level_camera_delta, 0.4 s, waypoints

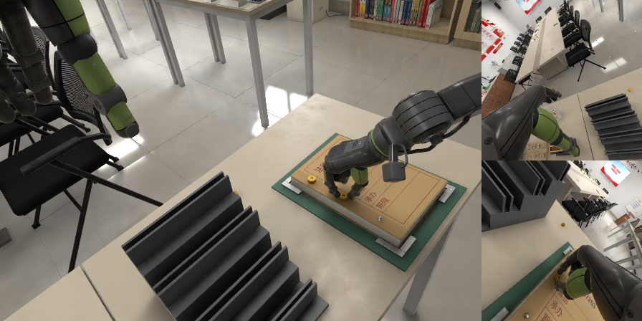R 122 519 447, 0 100 1, -89 0 46, 4, tips 12 33 124, 17 59 126, 6 45 70, -10 41 62, -21 40 56. L -151 117 218, 0 100 0, 84 0 -54, 96, tips 15 12 123, 21 -106 124, 4 -106 125, -13 -107 122, -28 -104 102. Camera 567, -11 66 74, 99 16 0

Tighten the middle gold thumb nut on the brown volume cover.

R500500500500500500504t505496500i498505500m500500499r500500500l500501500 L500500500500500500500
